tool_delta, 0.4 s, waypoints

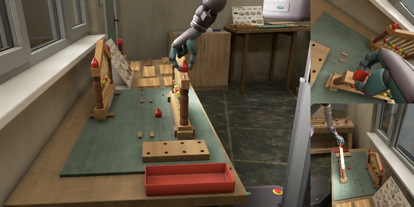R 98 224 963, 8 100 -1, -98 8 18, 23, tips 15 28 124, 23 65 125, 6 66 125, -10 43 56, -22 42 51. Base. Camera 510, -1 35 94, 100 3 0

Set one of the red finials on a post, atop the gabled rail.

R499500502501504500485t502517495i499493498m500491496r500500500l500500500
